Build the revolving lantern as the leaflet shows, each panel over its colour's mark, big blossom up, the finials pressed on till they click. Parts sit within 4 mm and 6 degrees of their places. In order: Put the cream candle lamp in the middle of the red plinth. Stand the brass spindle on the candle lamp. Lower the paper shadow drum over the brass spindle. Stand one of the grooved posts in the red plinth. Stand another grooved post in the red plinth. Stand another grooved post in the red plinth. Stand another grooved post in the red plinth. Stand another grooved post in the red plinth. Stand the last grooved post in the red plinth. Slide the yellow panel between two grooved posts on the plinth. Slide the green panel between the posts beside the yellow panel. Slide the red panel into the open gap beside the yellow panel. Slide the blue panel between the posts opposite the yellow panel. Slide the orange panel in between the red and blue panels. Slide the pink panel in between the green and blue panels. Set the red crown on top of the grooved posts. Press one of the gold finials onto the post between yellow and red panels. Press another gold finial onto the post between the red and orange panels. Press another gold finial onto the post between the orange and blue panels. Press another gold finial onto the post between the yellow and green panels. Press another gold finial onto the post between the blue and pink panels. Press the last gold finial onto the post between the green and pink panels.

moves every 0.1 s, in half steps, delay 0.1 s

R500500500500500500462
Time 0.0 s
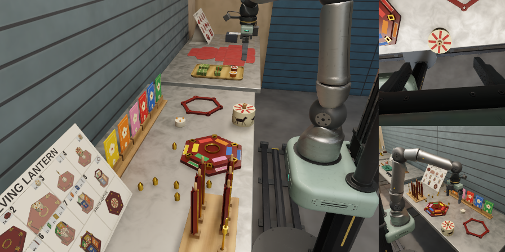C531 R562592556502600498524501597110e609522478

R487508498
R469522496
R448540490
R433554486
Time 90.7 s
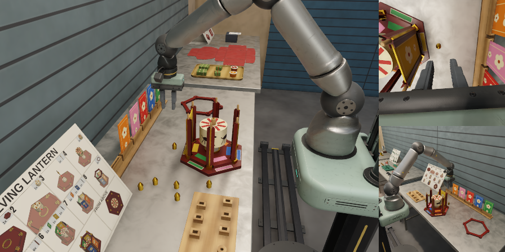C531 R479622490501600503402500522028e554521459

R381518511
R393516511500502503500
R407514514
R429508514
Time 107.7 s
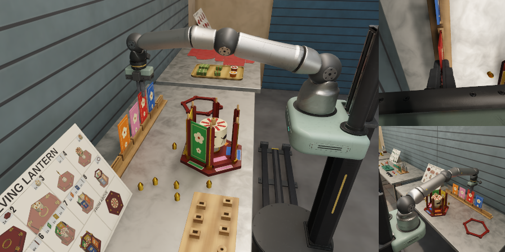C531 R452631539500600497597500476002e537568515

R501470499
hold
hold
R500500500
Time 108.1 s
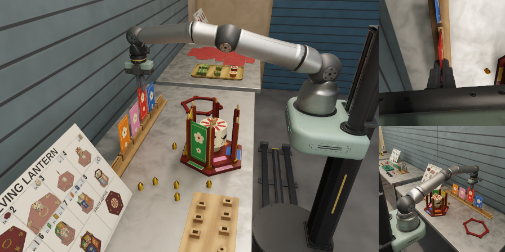C531 R452626539499600497597500476002e538565515

R503496500500498500500
R517484492500490500500
R535468482500476500500e524430452
R557448470500456500500
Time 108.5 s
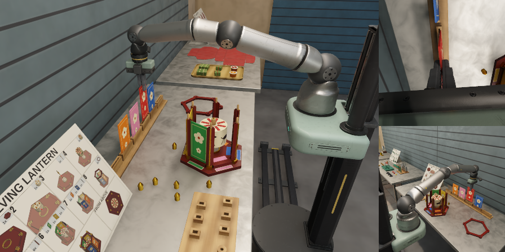C531 R455623538499600497598500482002e539561513

R568436465500440500500
R575434461500430500500
R574440460501426499500
R570444461501424499500
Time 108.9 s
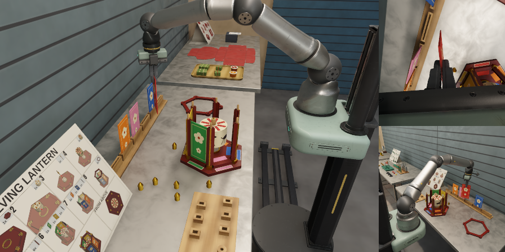C531 R469610530499600497596501528002e550538502

R565446462499422499500
R565448465499422499500
R567452466500424500500
R568452465500424500500
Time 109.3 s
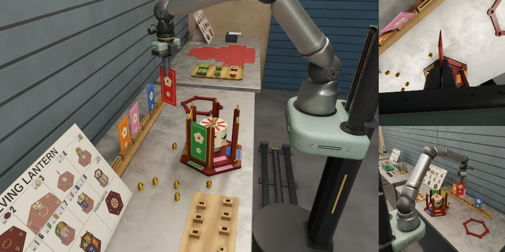C531 R484599522501600497564502577002e566521499

R571454465501424499500
R580458463501424499500
R587462459499424499500
R587468456499430499500
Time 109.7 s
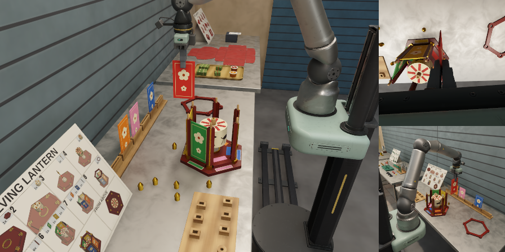C531 R500589514502600499511501599002e584508501

R578478458501440499500
R564488466501458499500
R545498475499474499500
R522502488499488499500
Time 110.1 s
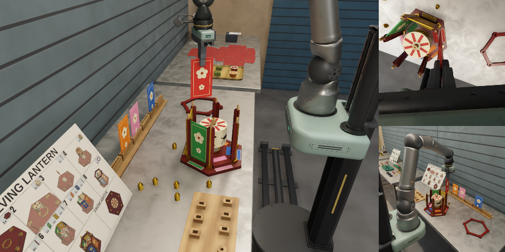C531 R515585506503600500472501596002e601501503

hold
hold
hold
R500512500
R501524499
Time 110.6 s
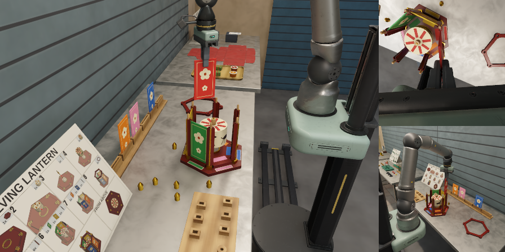C531 R517586505503600500469501595002e603500504

R501524499
R503516497
R501514499
R500516500
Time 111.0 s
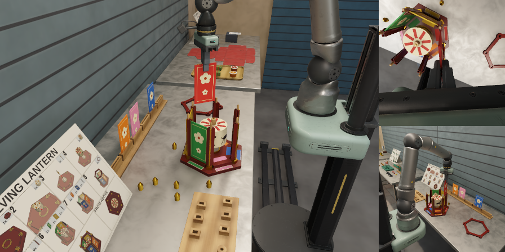C531 R517590505503600499469501595002e602501503

R500520503
R501524501
R500534500
R497546500
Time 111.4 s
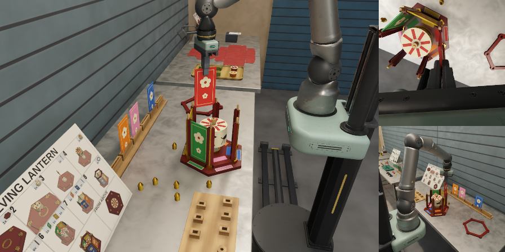C531 R517594505503600499469502595002e601501503

R497556500
R499562499
R500566497e470514484
R500568497
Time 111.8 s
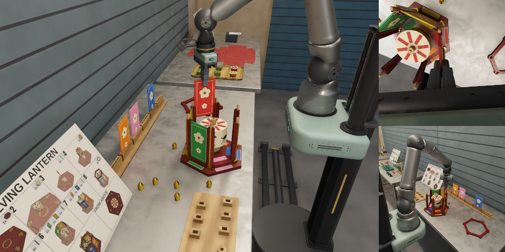C531 R517606505503600500469502595002e595503502

R502560496
R501548499
R503540500
R501536501
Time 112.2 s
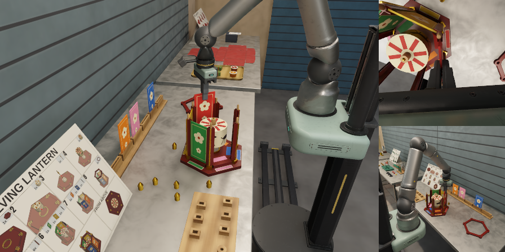C531 R517619504503600500469501595002e588506499

R501532501
R501528501
R501524501
R499522501
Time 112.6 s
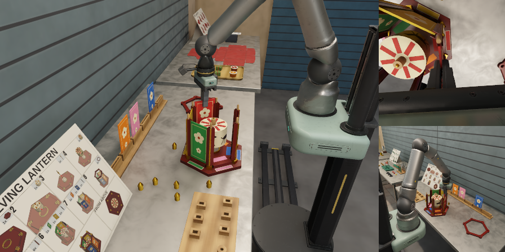C531 R518627505503600500469501595002e584509498

R497522500
R497522500
hold
R500504500
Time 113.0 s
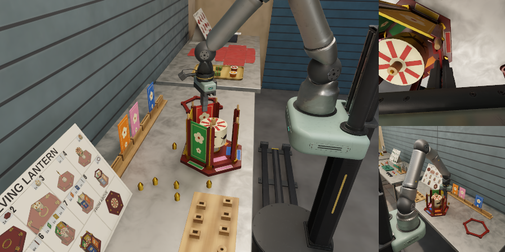C531 R517632505503600500469501595002e581510498

hold
hold
R500504500500502500520
hold
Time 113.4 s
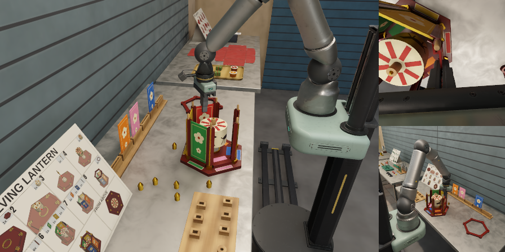C531 R517632505503600500469501595002e581511498

hold
hold
R501486499
R500466497
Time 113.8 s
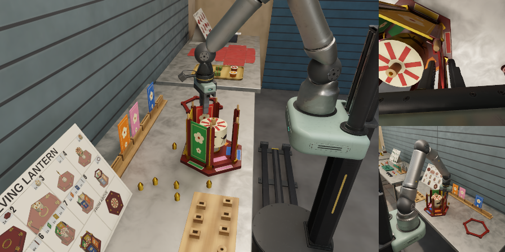C531 R517632505503600499470502595022e580511498

R491456508500496500500
R476460524500492500500
R457468548500484500506
R436476566500474500500
